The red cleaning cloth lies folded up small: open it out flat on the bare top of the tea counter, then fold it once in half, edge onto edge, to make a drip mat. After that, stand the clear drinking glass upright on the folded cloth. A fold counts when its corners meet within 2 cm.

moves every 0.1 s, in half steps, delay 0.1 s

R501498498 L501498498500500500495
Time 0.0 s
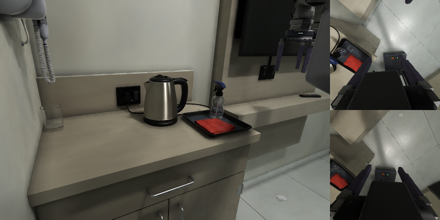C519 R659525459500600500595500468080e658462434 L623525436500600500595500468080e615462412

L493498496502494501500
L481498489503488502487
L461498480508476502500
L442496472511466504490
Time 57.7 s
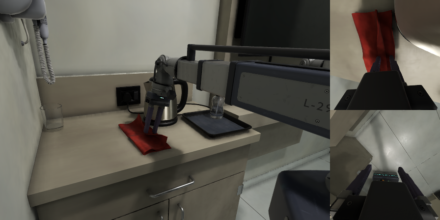C519 R658582459500600500595500468080e658519434 L489580408478597487583526550026e515519394

L505488503527504522500
L507480504535506527500
L508472502542508528500
L506466497546508524495
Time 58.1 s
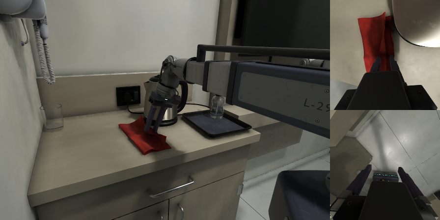C519 R658582459500600500595500468080e658519434 L489578409466594502581528552026e523519385

L505468480546508512500
L499474458541508500484
L480484434533508491500
L461494418523508483486
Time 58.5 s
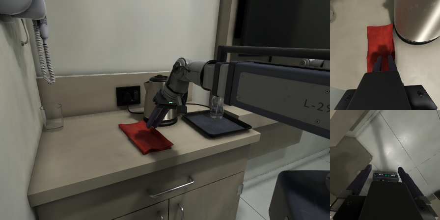C519 R658582459500600500595500468080e658519434 L489573405458586530581520555014e529519365

L447502410515508478500
L453508409507506476500
L493522415491504474500
L533532429475502472500
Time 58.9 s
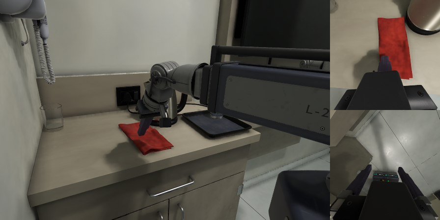C519 R658582459500600500595500468080e658519434 L481573389471586542585503552000e518519346

L545536454464502475500
L527530476462500478500
L509520492468500487500
L504512498475500491500
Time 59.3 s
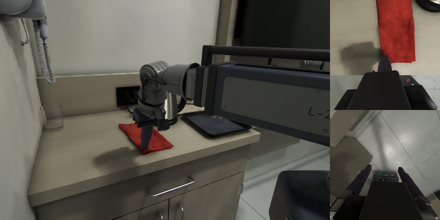C519 R658582459500600500595500468080e658519434 L486579379487596525586498551000e514519347

L504504498487500495500
hold
hold
hold
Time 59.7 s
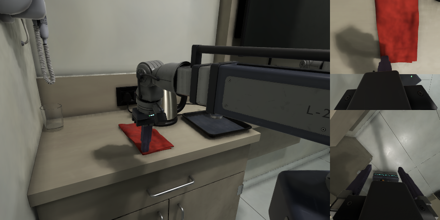C519 R658582459500600500595500468080e658519434 L487581379491599515586500552000e511519353

L500498500498496508500
L500496500494490515500
L502490501490482526500
L500484500490474534500
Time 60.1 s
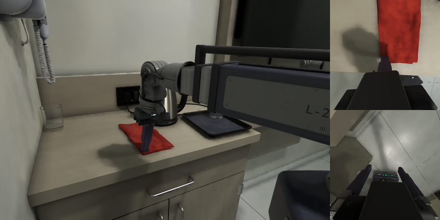C519 R658582459500600500595500468080e658519434 L486581379485598511583507555000e513519353

L500478500491470536500
L497474501495466534510
L489476507499462527507
L480478514503456523512
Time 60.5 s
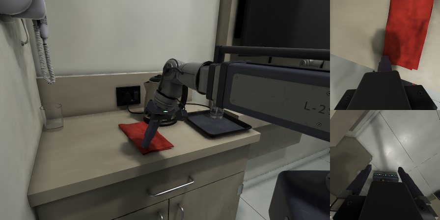C519 R658582459500600500595500468080e658519434 L486577379462592501566527570000e524519358

L465482526508454518500
L452484535512454516524
L439486546515456513500
L432486551517456514530
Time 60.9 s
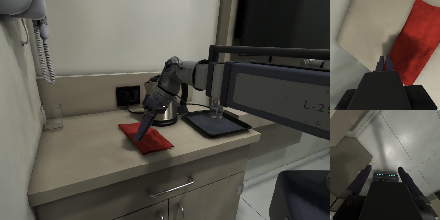C519 R658582459500600500595500468080e658519434 L479574385452587492539529587011e524519367

L425488559518456513500
L422488561518456513526
L418490564519456511500
L416490567517456510523
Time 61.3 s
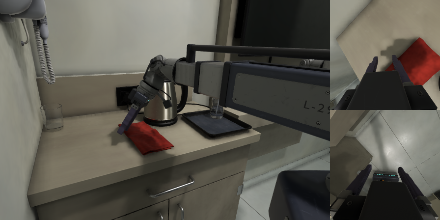C519 R658582459500600500595500468080e658519434 L464572396448585488510520597047e513519381

L413494572516456509500
L412496579515458506519
L406498580515460506500
L402498575513462505506
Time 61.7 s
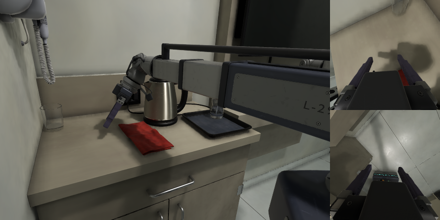C519 R658582459500600500595500468080e658519434 L447572411448584482480509598077e497519399

L394498562511468504500
L390498548508476502500
L386496530505482503500
L389496517505486503500
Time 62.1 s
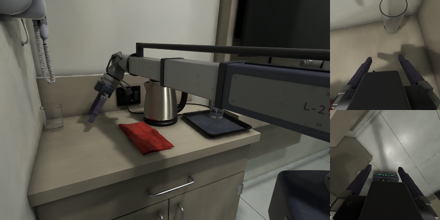C519 R658582459500600500595500468080e658519434 L426572422451584477461503592080e476519416

L411496507
L436496500503496502500
L467494497
hold
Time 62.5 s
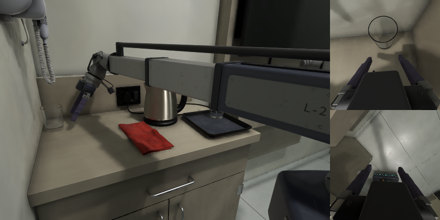C519 R658582459500600500595500468080e658519434 L410572424452584476456500590080e458519420

hold
hold
L503496499
hold
L503496499
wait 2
L489496491
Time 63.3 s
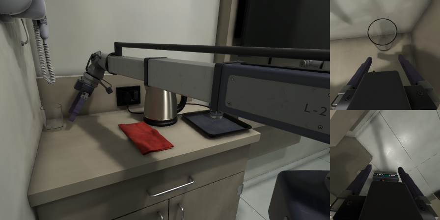C519 R658582459500600500595500468080e658519434 L409572424451584476456500590080e457519420

L474496485
L454496476
L443496470
L443496467
